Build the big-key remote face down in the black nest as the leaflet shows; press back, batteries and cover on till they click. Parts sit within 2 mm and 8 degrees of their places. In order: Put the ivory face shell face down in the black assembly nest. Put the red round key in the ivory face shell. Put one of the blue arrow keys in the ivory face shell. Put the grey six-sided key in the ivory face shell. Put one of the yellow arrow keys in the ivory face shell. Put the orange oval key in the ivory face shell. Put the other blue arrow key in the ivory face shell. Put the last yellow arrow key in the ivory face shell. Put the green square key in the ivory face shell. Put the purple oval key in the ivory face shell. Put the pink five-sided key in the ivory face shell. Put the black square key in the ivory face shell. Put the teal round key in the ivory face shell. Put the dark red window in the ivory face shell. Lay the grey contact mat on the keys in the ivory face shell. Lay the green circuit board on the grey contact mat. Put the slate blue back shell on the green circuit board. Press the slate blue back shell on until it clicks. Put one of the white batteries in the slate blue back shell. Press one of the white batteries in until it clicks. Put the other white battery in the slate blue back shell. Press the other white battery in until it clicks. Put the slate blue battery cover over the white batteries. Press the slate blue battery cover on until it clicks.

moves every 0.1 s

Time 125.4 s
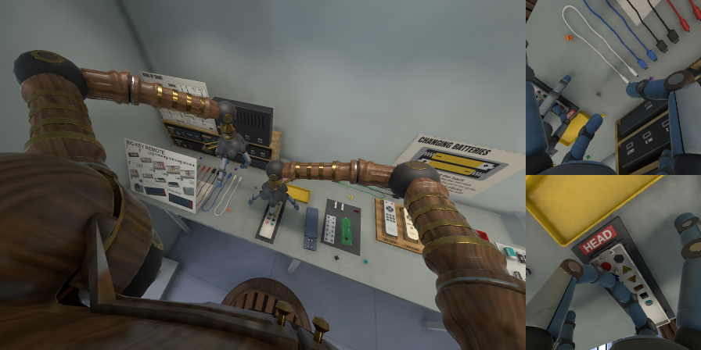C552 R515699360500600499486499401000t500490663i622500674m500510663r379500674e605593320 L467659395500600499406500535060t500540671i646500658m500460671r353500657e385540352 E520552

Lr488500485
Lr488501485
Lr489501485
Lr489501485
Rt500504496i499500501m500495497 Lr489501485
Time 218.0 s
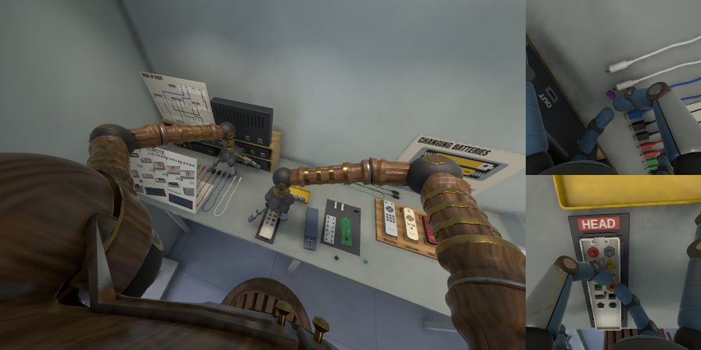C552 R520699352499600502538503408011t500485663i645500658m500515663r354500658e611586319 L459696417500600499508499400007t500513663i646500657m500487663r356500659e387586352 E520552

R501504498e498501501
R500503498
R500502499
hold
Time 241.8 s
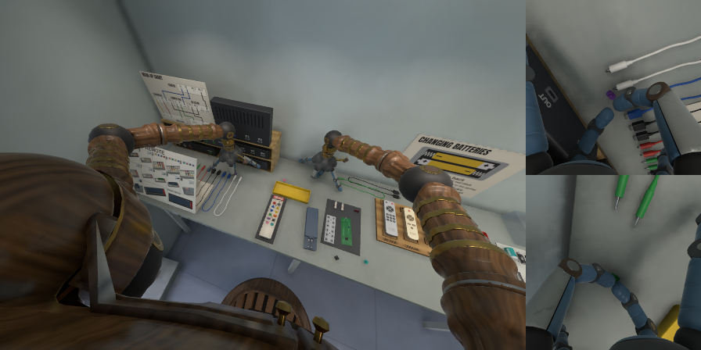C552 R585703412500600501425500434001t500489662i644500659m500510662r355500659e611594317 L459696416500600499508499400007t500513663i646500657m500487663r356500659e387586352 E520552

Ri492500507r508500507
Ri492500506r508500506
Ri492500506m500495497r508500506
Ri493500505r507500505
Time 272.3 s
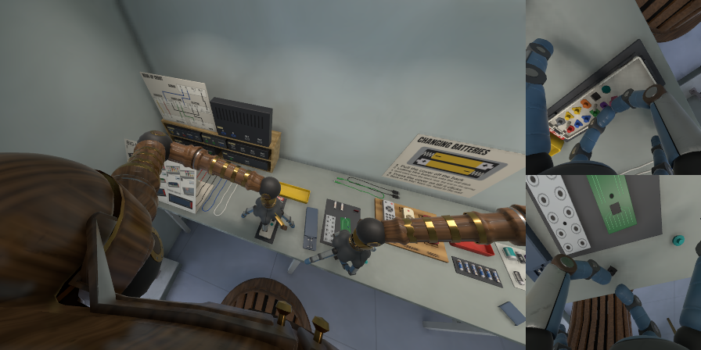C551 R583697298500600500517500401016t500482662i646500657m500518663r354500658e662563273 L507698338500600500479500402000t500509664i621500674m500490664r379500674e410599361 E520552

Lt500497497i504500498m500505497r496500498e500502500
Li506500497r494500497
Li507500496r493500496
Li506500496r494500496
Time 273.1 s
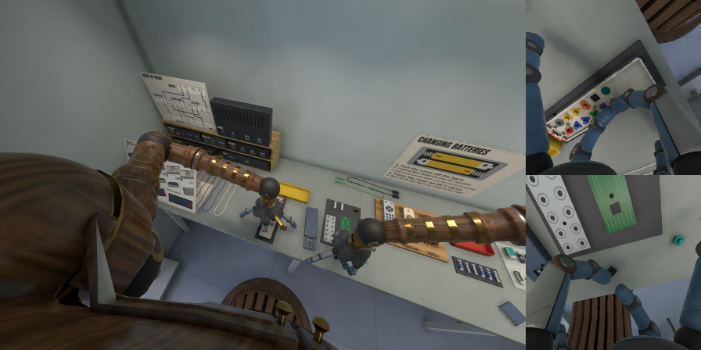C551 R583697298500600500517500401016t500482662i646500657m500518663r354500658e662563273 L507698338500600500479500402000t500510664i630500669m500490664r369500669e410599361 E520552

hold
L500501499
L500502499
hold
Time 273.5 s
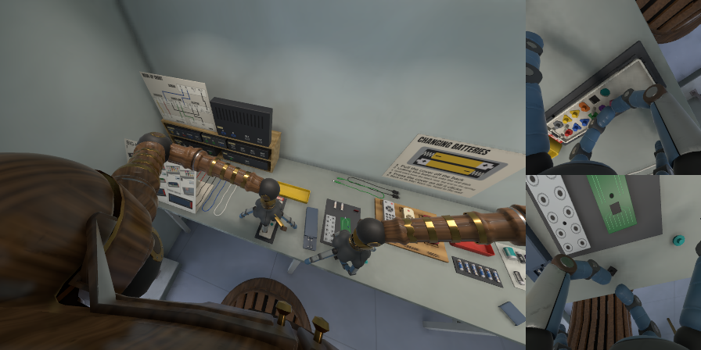C551 R583697298500600500517500401016t500482662i646500657m500518663r354500658e662563273 L507699338500600500479500402000t500509664i631500669m500490664r369500669e409600361 E520552

L499501499
L499501499
hold
L500500499
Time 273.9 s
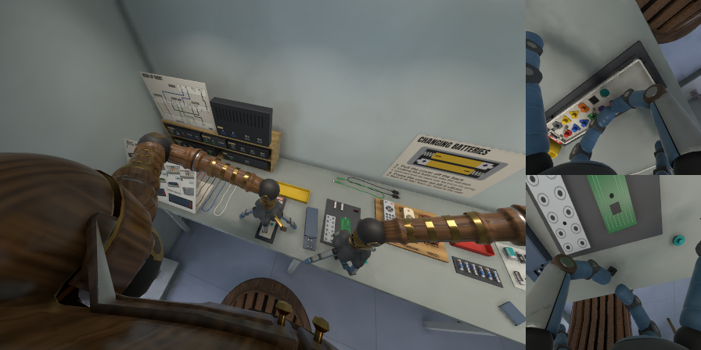C551 R583697298500600500517500401016t500482662i646500657m500518663r354500658e662563273 L507700338500600500479500402000t500509663i631500669m500490664r369500669e409600360 E520552

hold
hold
hold
Lt500498499m500502499
Lt500499500m500501500
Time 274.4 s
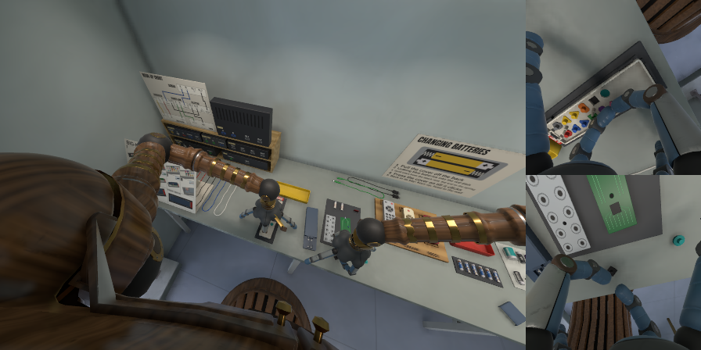C551 R583697298500600500517500401016t500482662i646500657m500518663r354500658e662563273 L507700338500600500479500402000t500509663i631500669m500490664r369500669e410600360 E520552

Lt500501500m500499500
Lt500502500m500498500
Lt500503500m500497500
Lt500503500i505500496m500497500r495500496
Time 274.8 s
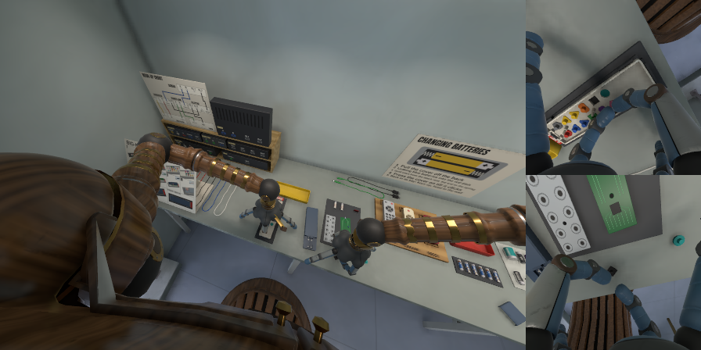C551 R583697298500600500517500401016t500482662i646500657m500518663r354500658e662563273 L507700338500600500479500402003t500511664i631500669m500488664r369500669e410600360 E520552

Li510500493m500498499r490500493
Lt500501499i512500491r488500491
Li509500493r491500493
Li506500495r494500495
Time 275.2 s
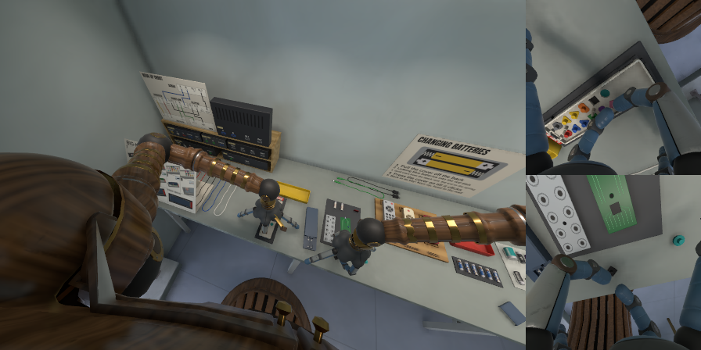C551 R583697298500600500517500401016t500482662i646500657m500518663r354500658e662563273 L507700338500600500479500402007t500513663i642500661m500487663r358500661e410600360 E520552

hold
hold
Li501500499
L499498499
L499495499
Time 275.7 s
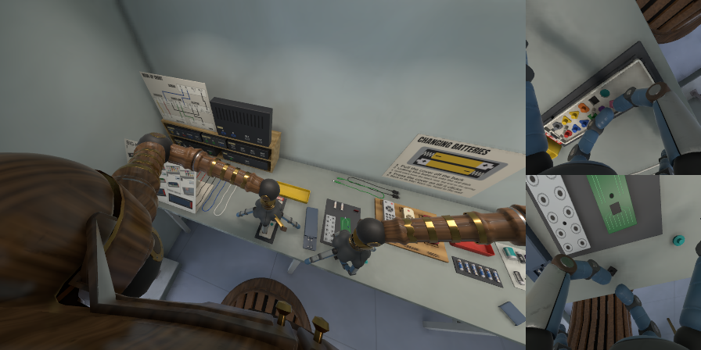C551 R583697298500600500517500401016t500482662i646500657m500518663r354500658e662563273 L507699338500600500479500402007t500513663i645500658m500487663r354500658e409600360 E520552

L499491499
L500488500
L500485500
L500487499
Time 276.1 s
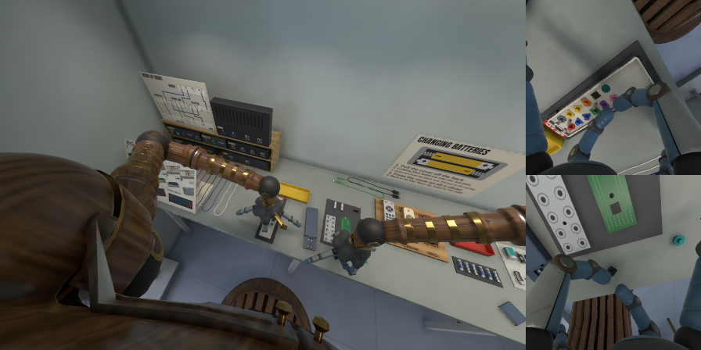C551 R583697298500600500517500401016t500482662i646500657m500518663r354500658e662563273 L507695338501600500479500402007t500513663i646500658m500487663r354500658e409598361 E520552

L499493499
hold
hold
L500500499
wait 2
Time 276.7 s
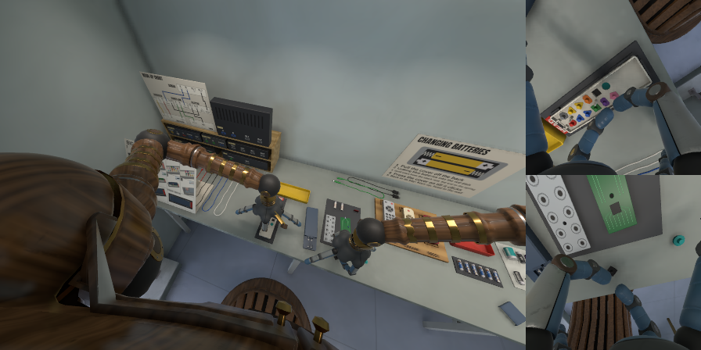C551 R583697298500600500517500401016t500482662i646500657m500518663r354500658e662563273 L507693338500600500479500402007t500513663i646500658m500487663r354500658e409597361 E520552

L500500499
hold
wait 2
L496496502500503500500
L493491507501507500500e495484504
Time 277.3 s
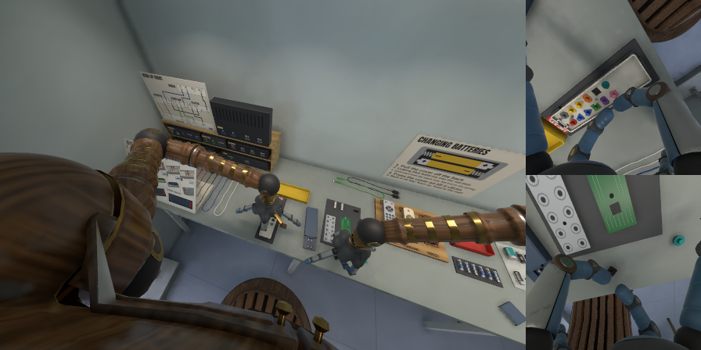C551 R583697298500600500517500401016t500482662i646500657m500518663r354500658e662563273 L506692339500600500476500403007t500513663i646500658m500487663r354500658e408596361 E520552

L489487511501511500500e492476505
L487485513500514500500
L486487515500516500500
L485490516500517500500
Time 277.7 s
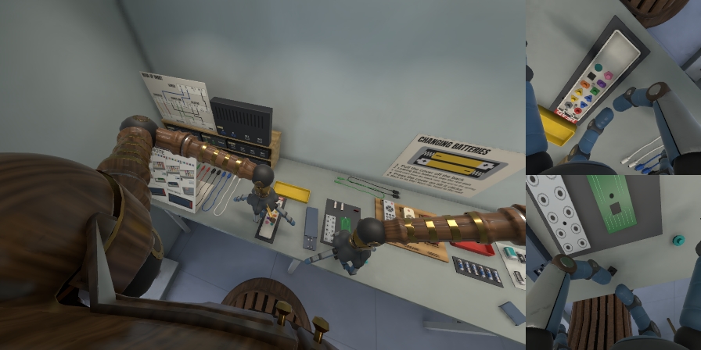C551 R583696298500600500517500401016t500482662i646500657m500518663r354500658e662563273 L501686345501600501455501411007t500513663i646500658m500487663r354500658e404585363 E520552

L485494516500518500500
L486496515500518500500
L487497514500518500500e494479500
L487498514500518500500e496478501
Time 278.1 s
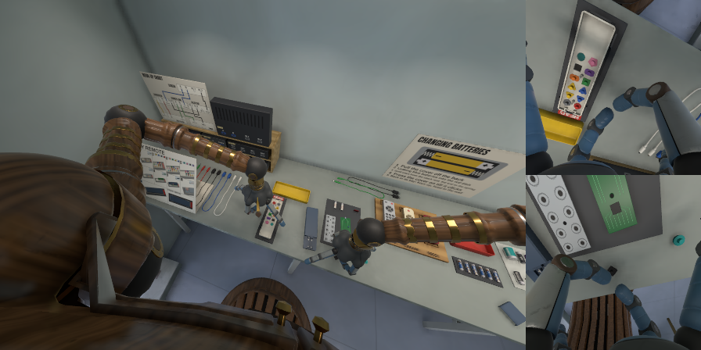C551 R583697298500600500517500401016t500482662i646500657m500518663r354500658e662563273 L495685352501600500432501427007t500513663i646500658m500487663r354500658e399576362 E520552

L487498514500518500500e495481500
L488497513500517500500
L488497514500517500500
L489498513500518500500
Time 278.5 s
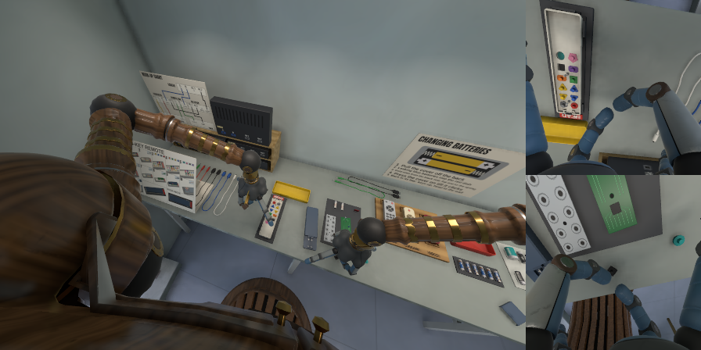C551 R583696298500600500517500401016t500482662i646500657m500518663r354500658e662562273 L490683358501600500415501448007t500513663i646500658m500487663r354500658e396568361 E520552

L489498513501518500500
L489498513500517500500
L488498513500517501500e499485500
L489498513501518500500e500485500
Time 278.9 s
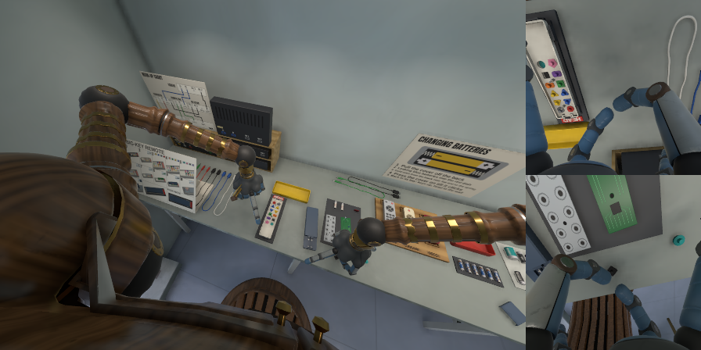C551 R583696298500600500517500401016t500482662i646500657m500518663r354500658e662563273 L485683364501600500404500473007t500513663i646500658m500487663r354500658e394562361 E520552

L489498512500518500500
L489499512500518500500
L489499513500518500500
L489498513500517500500
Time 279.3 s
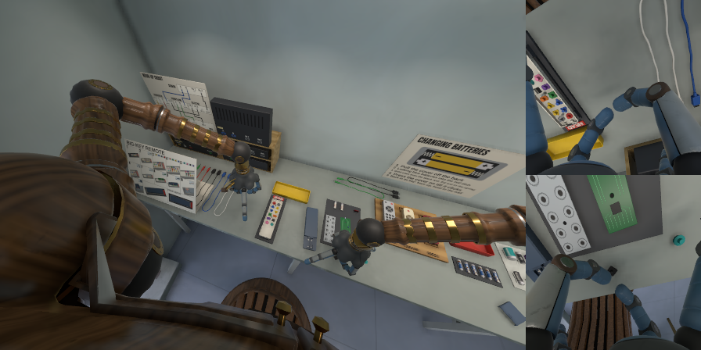C551 R583697298500600500517500401016t500482662i646500657m500518663r354500658e662563273 L480684370501600499400501501007t500513663i646500658m500487663r354500658e393558360 E520552

L488498513501517500500
L488499513501518500500e500491499
L488500513500518500500e502491500
L488499514500517500500
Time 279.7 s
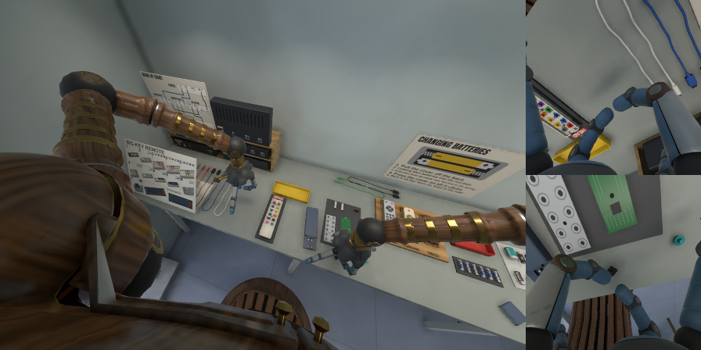C551 R583696298500600500517500401016t500482662i646500657m500518663r354500658e662563273 L475683377501600499404501528007t500513663i646500658m500487663r354500658e392553359 E520552

L488499514500517500500
L488500513500518500500
L487501514501518500500
L487501514501518500500
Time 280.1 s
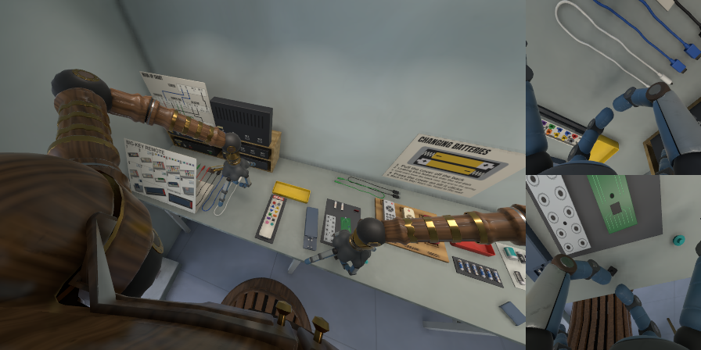C551 R583696298500600500517500401016t500482662i646500657m500518663r354500658e662563273 L470684383501600499416501554007t500513663i646500658m500487663r354500658e390551357 E520552

L488502514500518500500e500498500
L488502514500517500500e502498501
L487502515501517500500
L488502514501518500500
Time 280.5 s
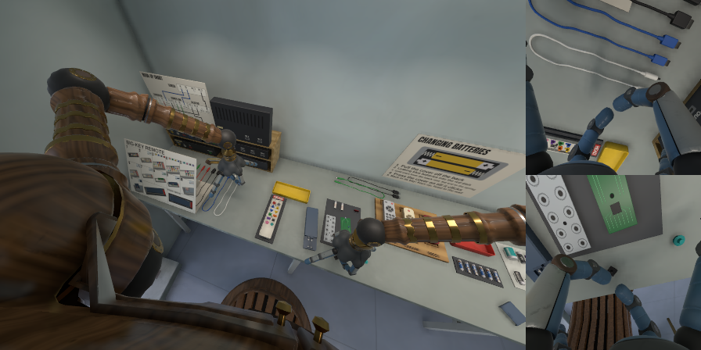C551 R583696298500600500517500401016t500482662i646500657m500518663r354500658e662563273 L464685390501600499433501575007t500513663i646500658m500487663r354500658e389550356 E520552

L489503513500516500500
L491502511500513500500
L493501508501510500500
L495500506501507500500
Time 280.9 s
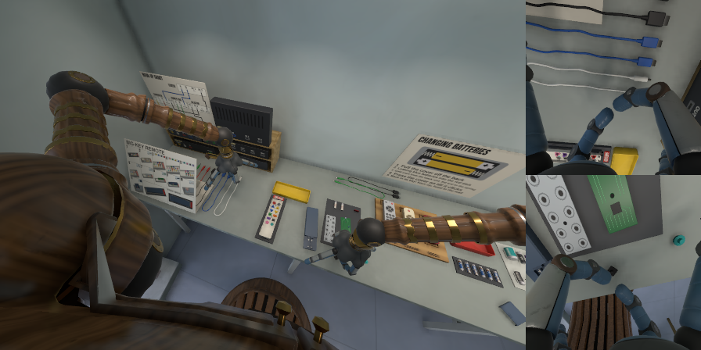C551 R583696298500600500517500401016t500482662i646500657m500518663r354500658e662563273 L460686395501600499449501586007t500513663i646500658m500487663r354500658e387551356 E520552

hold
hold
L500499499500500501500
L500499499
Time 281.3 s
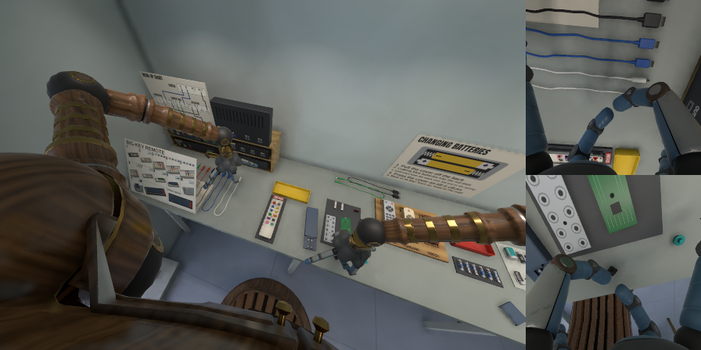C551 R583696298500600500517500401016t500482662i646500657m500518663r354500658e662563273 L460686395500600499450501587007t500513663i646500658m500487663r354500658e388551356 E520552

hold
R500500499
R499503499
R499505499501500501500
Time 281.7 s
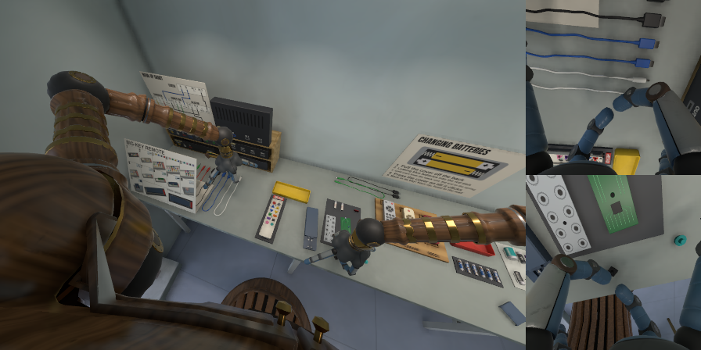C551 R583697298500600500517500401016t500482662i646500657m500518663r354500658e662563273 L460686395500600499450501587007t500513663i646500658m500487663r354500658e388551356 E520552

R500507499
R500507500
R499507500
R499507499
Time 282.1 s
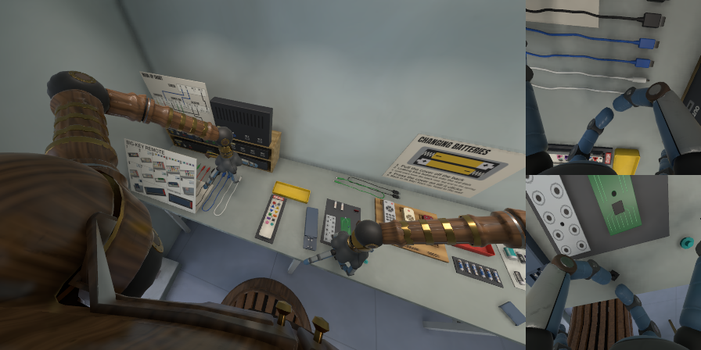C551 R583701298499600500517501401016t500482662i646500657m500518663r354500658e662566273 L460686395500600499450501587007t500513663i646500658m500487663r354500658e388551356 E520552

R500507499e501511497
R500505499e503514492 Le503500502
R500504498e503514491
R500503499e502512492
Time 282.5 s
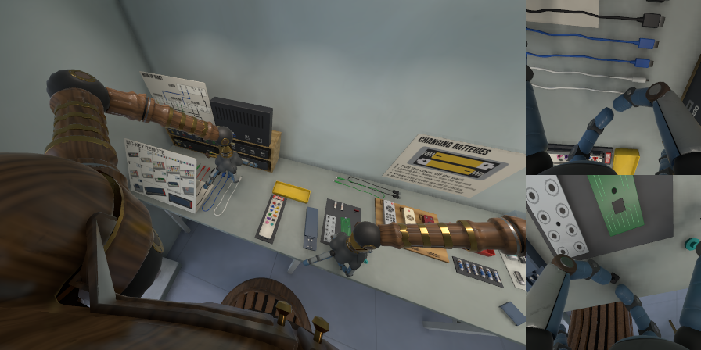C551 R583703298499600500517500401016t500482662i646500657m500518663r354500658e663572270 L460686395500600499450501587007t500513663i646500658m500487663r354500658e388551356 E520552

Re501508495
hold
R500500499
Rt500502500m500497500
Rt500504500m500495500
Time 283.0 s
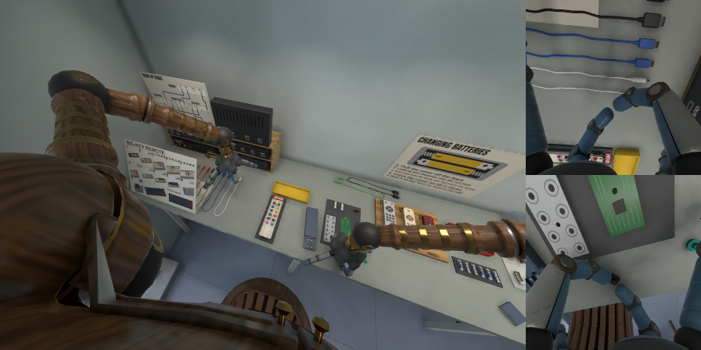C551 R583704298499600500517501401016t500482662i646500657m500518663r354500658e663574268 L460687395500600499450501587007t500513663i646500658m500487663r354500658e388551356 E520552

Rt500504500
Rt500505500m500495500
Rt500505500m500495500
Rm500495500
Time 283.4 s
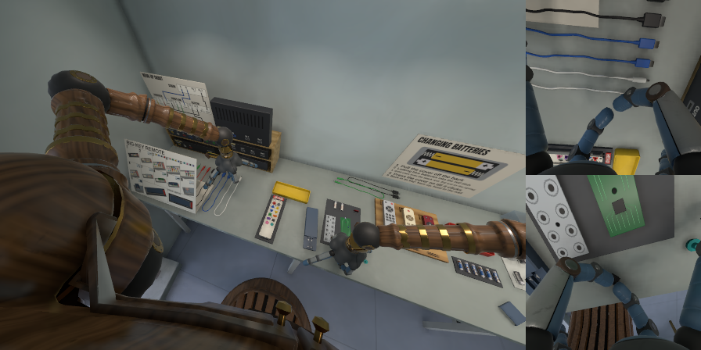C551 R583704298499600500517501401004t500488663i646500657m500512663r354500658e663574268 L460687395500600499450501587007t500513663i646500658m500487663r354500658e388551356 E520552

Rt500504500m500495500
Rt500500499i500500501m500498498
Rt500502497i496500503m500495495r503500503
Ri492500506r507500506
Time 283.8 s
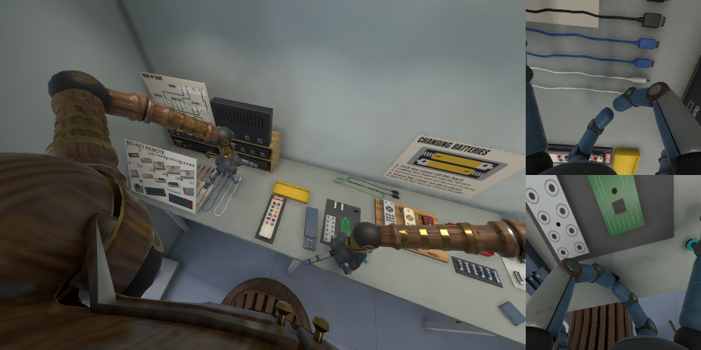C551 R583704298499600501517501401001t500489663i646500658m500510663r355500658e664574268 L460687395500600499450501587007t500513663i646500658m500487663r354500658e388551356 E520552

Rt500504498i492500506r507500506
Ri492500506m500496497r508500506
Ri493500505r508500506
Ri493500505m500495497r508500506
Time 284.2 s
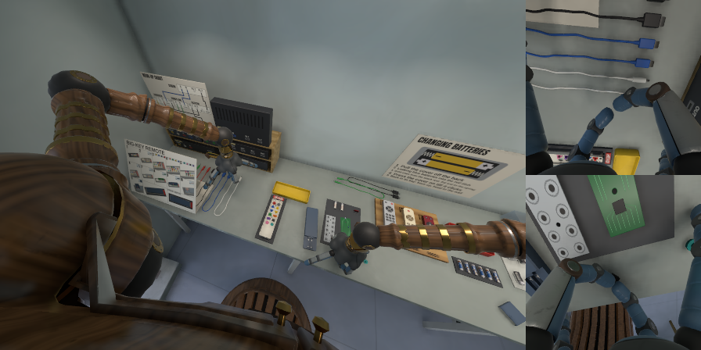C551 R583704298499600501517501401001t500490663i636500665m500510663r364500666e663574268 L460687395500600499450501587007t500513663i646500658m500487663r354500658e388551356 E520552

Ri493500505r508500505
Ri494500504r506500504
Ri493500504
Ri493500504r505500503
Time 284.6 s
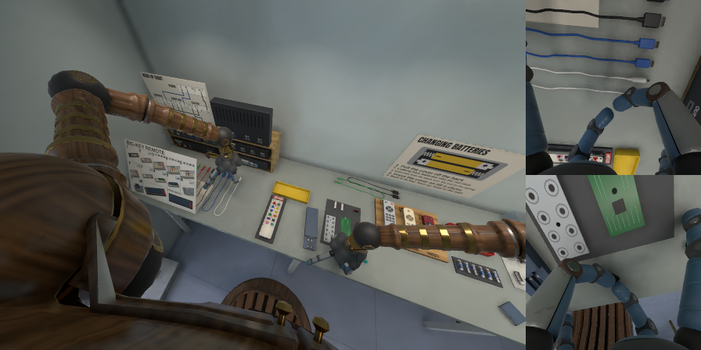C551 R583704298499600500517501401001t500490663i628500670m500510663r372500671e663574268 L460687395500600499450501587007t500513663i646500658m500487663r354500658e388551356 E520552

R501499499r504500502
R501496499i496500503r503500501
R500494499i497500502r502500501
R499492499r503500501
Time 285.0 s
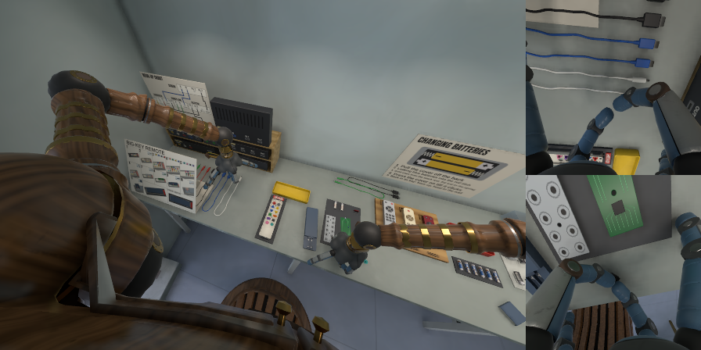C551 R583702298499600501517501401001t500490663i622500674m500510663r376500673e664573268 L460687395500600499450501587007t500513663i646500658m500487663r354500658e388551356 E520552

R499491499
R500491499
R500492499
R500492499
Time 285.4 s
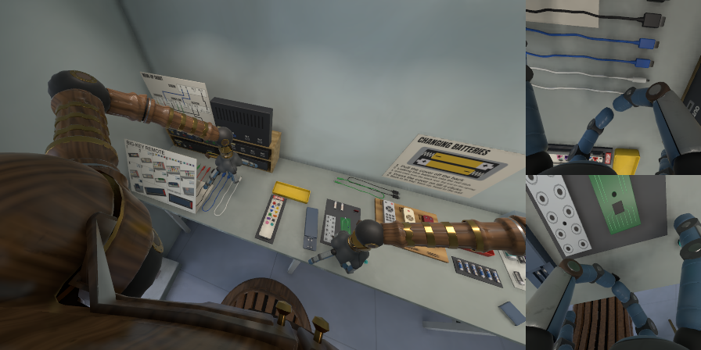C551 R583699298499600501517501401001t500490663i621500674m500510663r379500674e664570268 L460687395500600499450501587007t500513663i646500658m500487663r354500658e388551356 E520552

R500493499
R500495499
R500497499
hold
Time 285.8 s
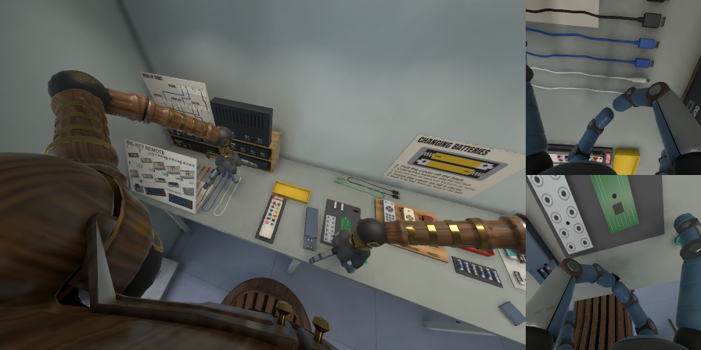C551 R583696299499600501517501401001t500490663i621500674m500510663r379500674e664568268 L460687395500600499450501587007t500513663i646500658m500487663r354500658e388551356 E520552

hold
hold
hold
R493495503500502500500
R485491507500504500500
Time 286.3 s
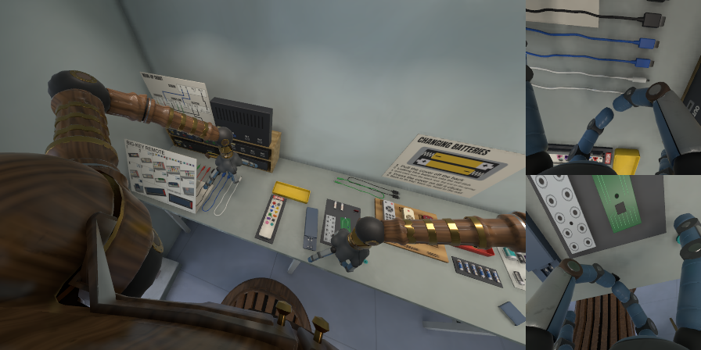C551 R581695300499600500515501401001t500490663i621500674m500510663r379500674e664568269 L460687395500600499450501587007t500513663i646500658m500487663r354500658e388551356 E520552

R476488513499507499500
R470488517499509499500
R464493521500510500500
R460498523501511500500
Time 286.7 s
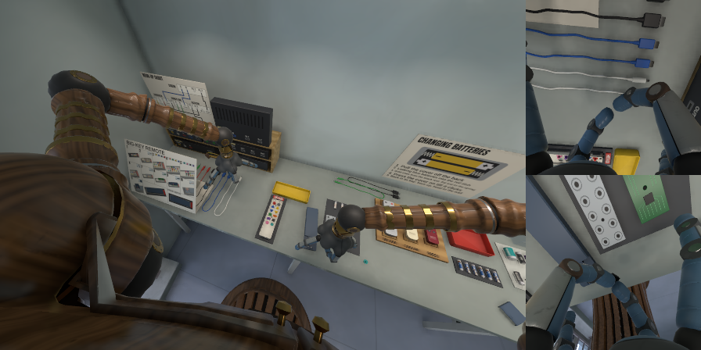C551 R567691308500600500501500400001t500490663i621500674m500510663r379500674e657573280 L460687395500600499450501587007t500513663i646500658m500487663r354500658e388551356 E520552

R457500525500512500500
R455500527500511500500
R454500528501511500500
R454500529501512500500
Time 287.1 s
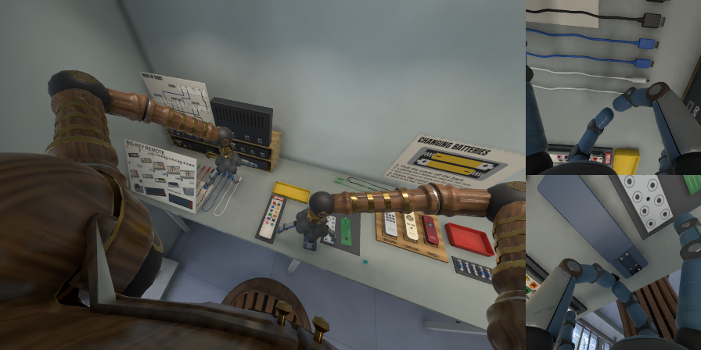C552 R547692320501600499483499401001t500490663i621500674m500510663r379500674e643583296 L460687395500600499450501587007t500513663i646500658m500487663r354500658e388551356 E520552

R454500528501512501500
R456500527501511501500
R459500525501511500500
R462501523502511500500
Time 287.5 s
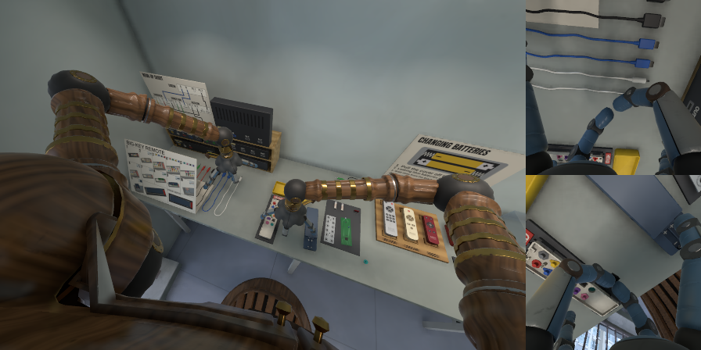C552 R528692332501600499466500406001t500490663i621500674m500510663r379500674e627591308 L460687395500600499450501587007t500513663i646500658m500487663r354500658e389551356 E520552

R466502520502511501500e469511517
R472502518501511501500
R479503513501510501500
R486506508501507501500
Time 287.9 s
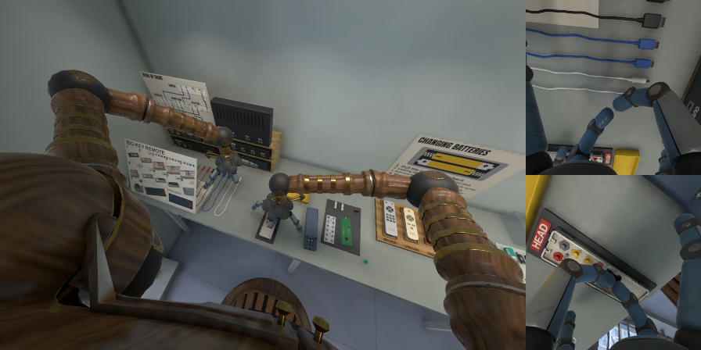C552 R517694340500600500451500413001t500490663i621500674m500510663r379500674e615596314 L460687395500600499450501587007t500513663i646500658m500487663r354500658e389551356 E520552

R492511504501504500500
R496515501
R499510500
R500503499
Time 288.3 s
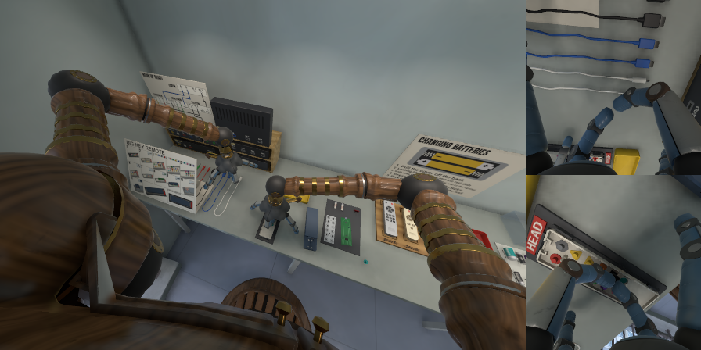C552 R515698341501600500449500414001t500490663i621500674m500510663r379500674e611600315 L460687395500600499450501587007t500513663i646500658m500487663r354500658e389551356 E520552

hold
hold
hold
R501500500t500504497m500496498
R501500500501500501500
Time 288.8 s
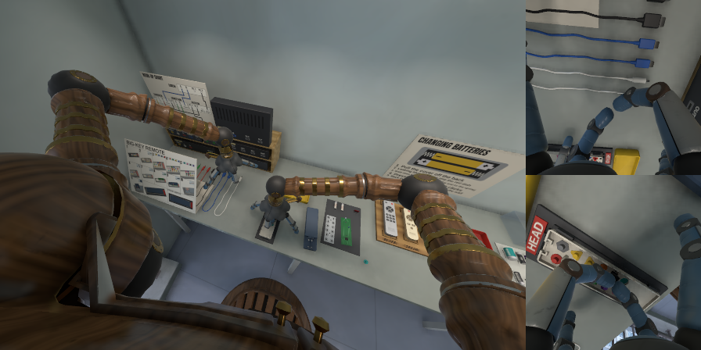C552 R515699341500600501449501414001t500490663i621500674m500510663r379500674e612600314 L460687395500600499450501587007t500513663i646500658m500487663r354500658e389551356 E520552

R501501499
R501502499
R501502499t500502498m500494496
R500501499
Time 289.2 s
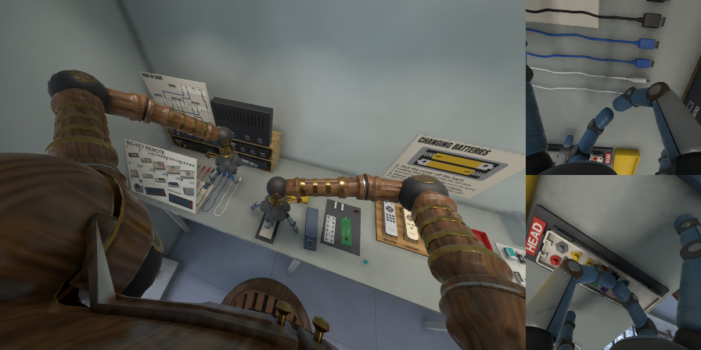C552 R515700341500600501449501414000t500491662i621500674m500511664r379500674e612600314 L460687395500600499450501587007t500513663i646500658m500487663r354500658e389551356 E520552

R500501499
R500501499
R501501499
R501501499m500495496
